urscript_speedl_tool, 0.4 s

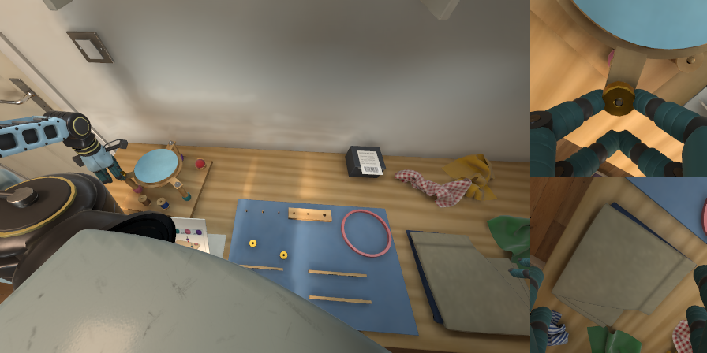R 542 429 6, 0 100 0, -52 0 85, 112, tips 19 -66 131, 19 66 131, -19 66 131, -19 -66 131. L -508 572 366, -7 100 -6, 58 0 -81, 13, tips 19 15 131, 19 -15 131, -19 -4 129, -19 4 129. Base. Head 29 57. Camera 711, 0 84 54, 100 0 0

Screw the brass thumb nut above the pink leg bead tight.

speedl(in_tool([0.003, 0.001, -0.002, 0.00, 0.00, 0.00]), a=5) # right
rq_move(0) # right
set_thumb([0.000, 0.000, 0.000]) # right
set_index([0.000, 0.000, 0.000]) # right
set_middle([0.000, 0.000, 0.000]) # right
set_ring([0.000, 0.000, 0.000]) # right
speedl(in_tool([0.002, -0.023, 0.003, 0.12, -0.01, 1.37]), a=5) # left
rq_move(255) # left
set_thumb([0.000, 0.000, 0.000]) # left
set_index([0.000, 0.000, 0.000]) # left
set_middle([0.000, 0.000, 0.000]) # left
set_ring([0.000, 0.000, 0.000]) # left
set_base([0.000, 0.000, 0.000])
set_head([0.00, 0.00])
